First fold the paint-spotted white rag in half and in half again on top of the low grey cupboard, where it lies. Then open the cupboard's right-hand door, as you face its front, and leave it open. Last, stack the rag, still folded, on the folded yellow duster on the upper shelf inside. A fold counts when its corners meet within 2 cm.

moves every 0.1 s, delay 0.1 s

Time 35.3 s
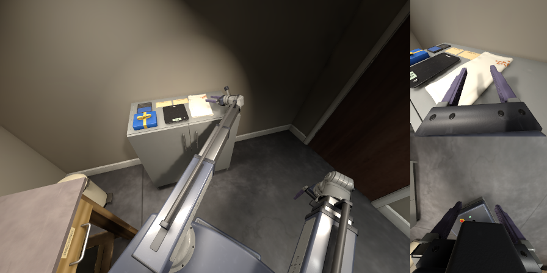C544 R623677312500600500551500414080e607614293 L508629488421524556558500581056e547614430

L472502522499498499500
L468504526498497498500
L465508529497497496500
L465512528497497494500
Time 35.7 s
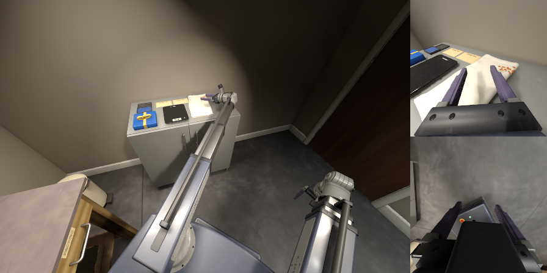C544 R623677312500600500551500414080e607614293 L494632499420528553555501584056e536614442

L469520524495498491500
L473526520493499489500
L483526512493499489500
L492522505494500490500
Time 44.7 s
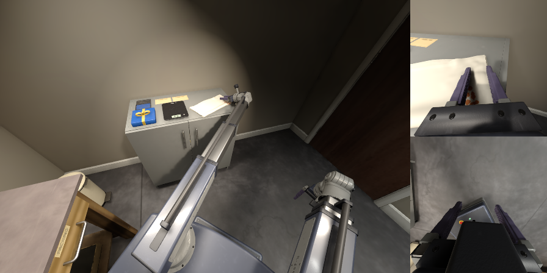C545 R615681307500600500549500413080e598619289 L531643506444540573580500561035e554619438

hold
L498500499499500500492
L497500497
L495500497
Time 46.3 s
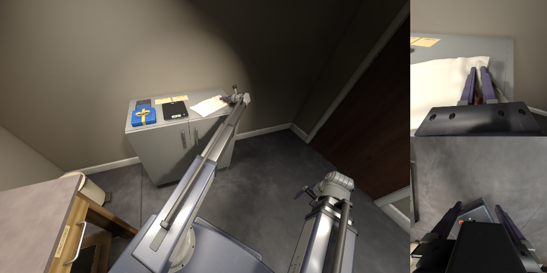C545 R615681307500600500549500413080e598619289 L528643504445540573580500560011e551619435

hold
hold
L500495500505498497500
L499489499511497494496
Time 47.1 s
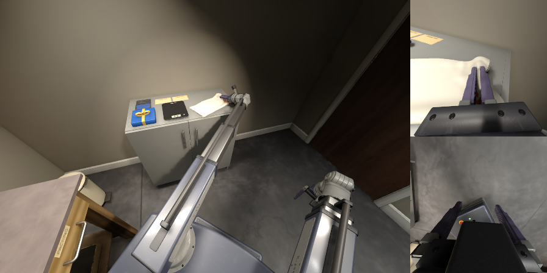C545 R615681307500600500549500413080e598619289 L527637502444528578574474562007e549619430

L489473490526497484497
L486473488526497483500
L484475486525499482500
L482477484524500481500
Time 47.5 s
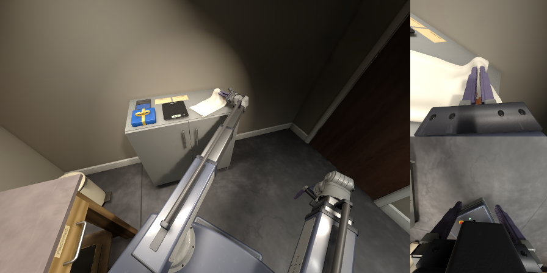C545 R615681307500600500549500413080e598619289 L523628499445514582563442552007e546619425

L481479482523501479500
L480481482523501478500
L478484481522502477500
L476487480520503477500
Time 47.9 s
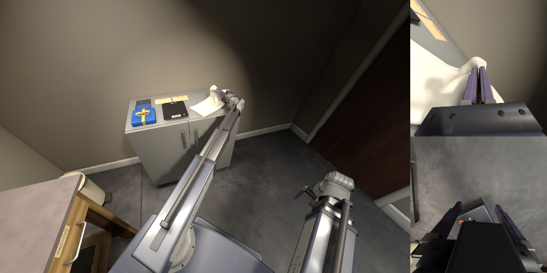C545 R615681307500600500549500413080e598619289 L514619491449501586539411524006e534619414

L475490479519504476500
L475492479518504475500
L475496479516504473500
L475499479514504474497
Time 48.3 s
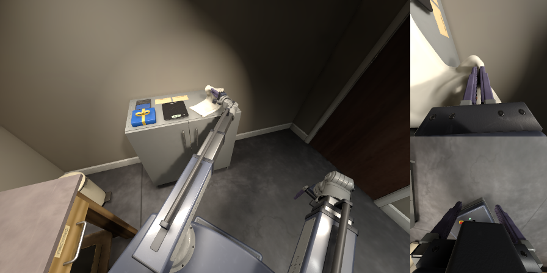C545 R615681307500600500549500413080e598619289 L505616484452496588511401501006e525619406

L473503477511504475500
L470507474507504478500
L465516471499504484500
L463525469491505490500
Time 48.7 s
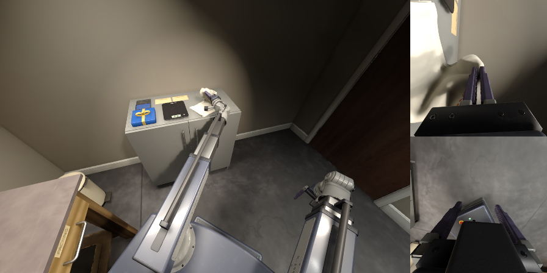C545 R615681307500600500549500413080e598619289 L494618475456498590477404487006e513619395

L468534472485506493500
L476538478483506493500
L486538487483505493500
L493532494485504494500
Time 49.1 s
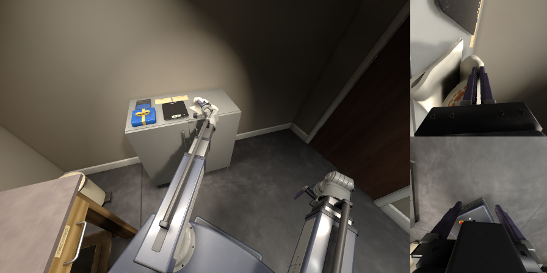C545 R615681307500600500549500413080e598619289 L482630464464517592465406504006e498619383

L497520498
hold
L500502499498500500500
L500500500499500500500
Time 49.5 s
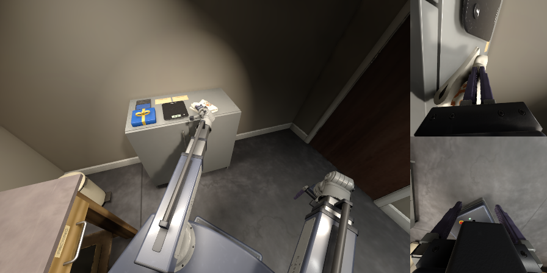C545 R615681307500600500549500413080e598619289 L480638462468531590461410518006e494619382

hold
hold
L500499499500500500520
L499499498
hold
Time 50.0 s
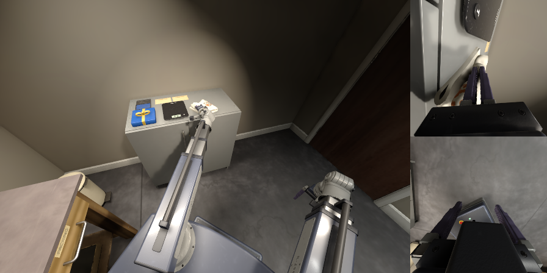C545 R615681307500600500549500413080e598619289 L480638462468532589461410518006e494619382

L498500499
L497499498
L495499496
L491497492501500500500
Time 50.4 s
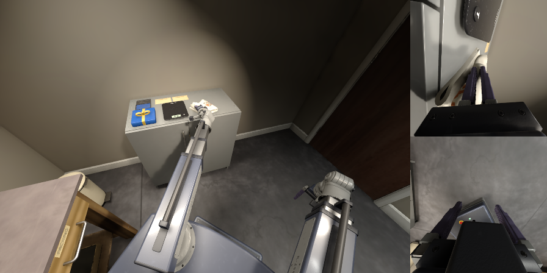C545 R615681307500600500549500413080e598619289 L479638462468531589461410518018e493619381

L487496489
L483495486502500501500
L481494485502500501500
L482490485504500501500
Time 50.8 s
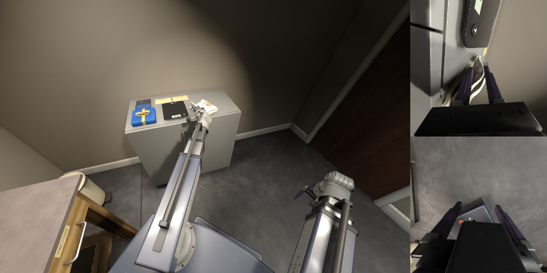C545 R615681307500600500549500413080e598619289 L473637457468529590462409516026e487619375

L485485487506500503500
L493475487508501509500
L501469487509502516504
L509476487503502524500
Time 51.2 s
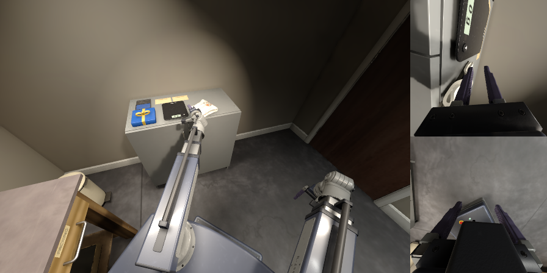C545 R615681307500600500549500413080e598619289 L468632452467521592467406509026e484619370

L512487488495502530508
L514494489490501533500
L514496489489501532504
L515497489488501532500
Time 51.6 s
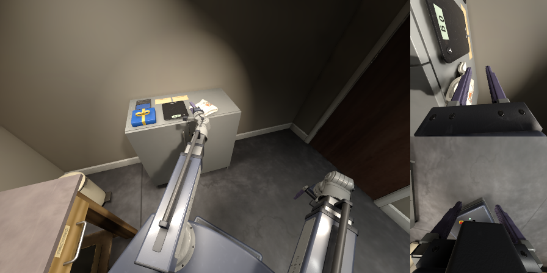C545 R615681307500600500549500413080e598619289 L472625447464511593505401513034e489619365

L515497488487500532504
L516497488487500532500
L517497488487500532504
L517499488485500532500
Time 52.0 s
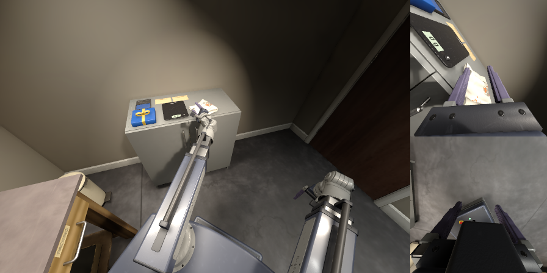C545 R615681307500600500549500413080e598619289 L479625443460509591547417529042e496619362

L517501488484500531504
L519503487483501530500
L519504487483501529504
L517504488484501526500
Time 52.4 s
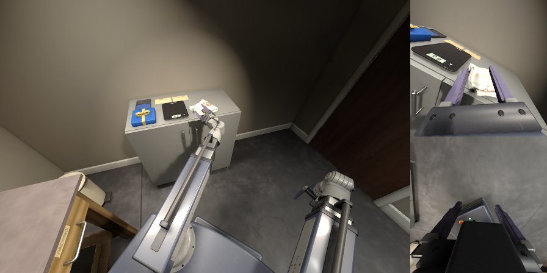C545 R615681307500600500549500413080e598619289 L486625437456510589577453543050e504619358

L516505489485501523500
L514505491487501519500
L510504493489500515500
L506502496493500509500
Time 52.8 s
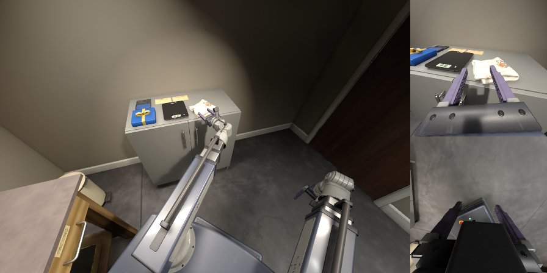C545 R615681307500600500549500413080e598619289 L492627433453514587587490548054e510619356

hold
hold
hold
L491500506500501499492
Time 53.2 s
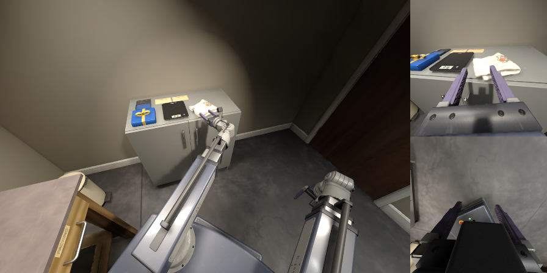C545 R615681307500600500549500413080e598619289 L494628432452515587588501548054e512619355

L480502512499502499500
L470506519497503498500
L466511522495503497500
L467519523492503496492
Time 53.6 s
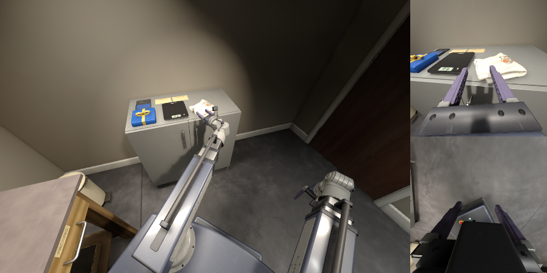C545 R615681307500600500549500413080e598619289 L487629436454517587589500546048e506619359

L472525521489502495500
L483527515488502494492
L492525508489501494500
L498518502492500496492
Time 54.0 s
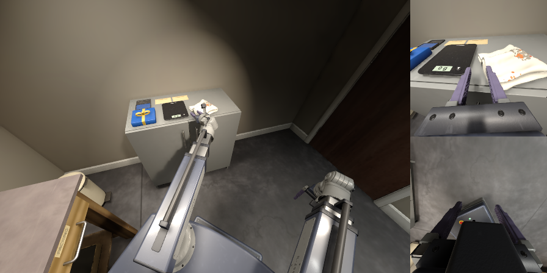C545 R615681307500600500549500413080e598619289 L476638445459531586590500543032e495619367

L500511500494500498500
L500507500496500499492
L500504500498500499500
L499502500499500499493
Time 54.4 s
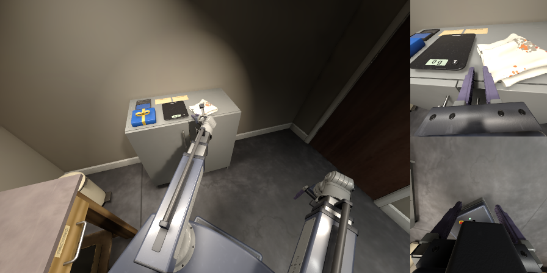C545 R615681307500600500549500413080e598619289 L476644445461540583590501543016e494619369

hold
L499501499499499500497
hold
L499501500
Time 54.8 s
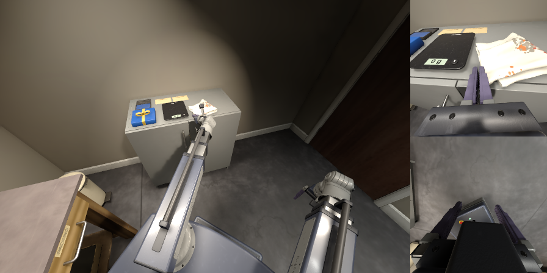C545 R615681308500600500549500413080e598619290 L476644445461541583590500543000e494619370

hold
L498499500500500500500
L498494499502500501500
L496493499503500502500
L492495498
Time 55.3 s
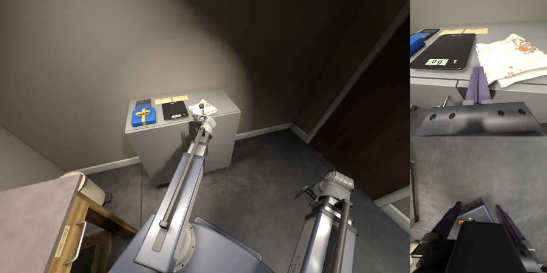C545 R615681308500600500549500413080e598619289 L475643445460539583590500543000e493619369

L490500498500500500500
L493504498498499499500
L498505499497500499500
L500503500498500499500
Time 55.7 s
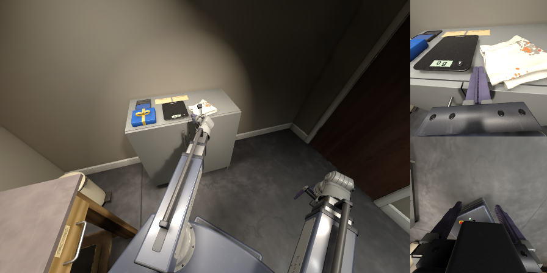C545 R615681307500600500549500413080e598619289 L472643445460539583590500543000e491619369

L500502500
L501500501
L503499501
L506499501
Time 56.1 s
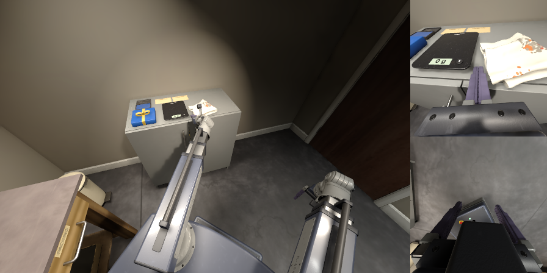C545 R615681307500600500549500413080e598619289 L472644445460541582590500543000e491619369

L508499500
L509499500
L509499500
L509498500
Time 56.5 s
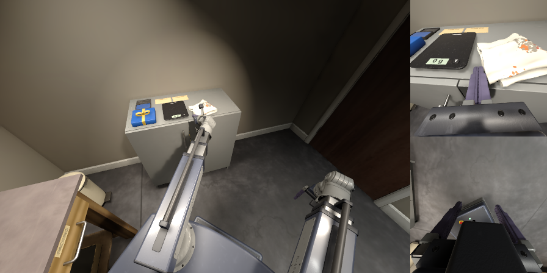C545 R615681307500600500549500413080e598619289 L476644445460541582590500543000e494619369

L509497500501500500500
L509497500
L507497500
L506497500
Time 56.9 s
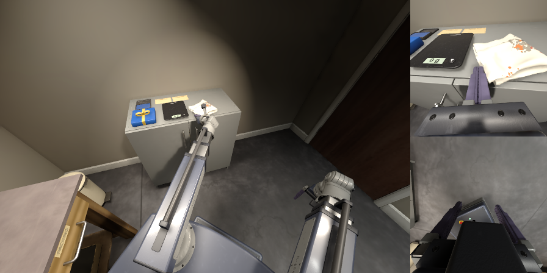C545 R615681307500600500549500413080e598619289 L479644445460540583590500543000e497619369

L504498500500500500500
hold
L501499500500500500500
hold
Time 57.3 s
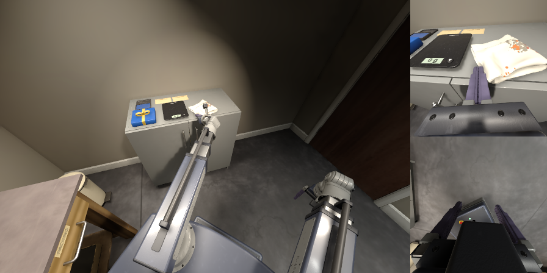C545 R615681307500600500549500413080e598619289 L481643445460539583590500543000e498619369

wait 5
L500498500
hold
hold
L500499500
hold
L502498500500500500500
L504498500
L505497500501500501500
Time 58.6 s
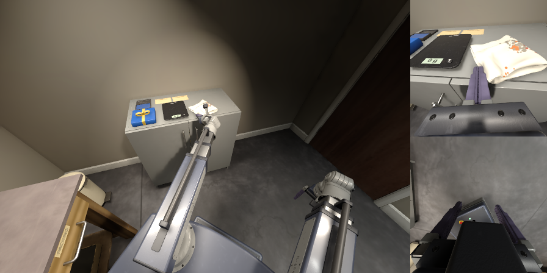C545 R615681307500600500549500413080e598619289 L481643445460539583590500543000e498619369

L504496500
L502494500502500501500
L499492499503500501500
L497488497505500502500
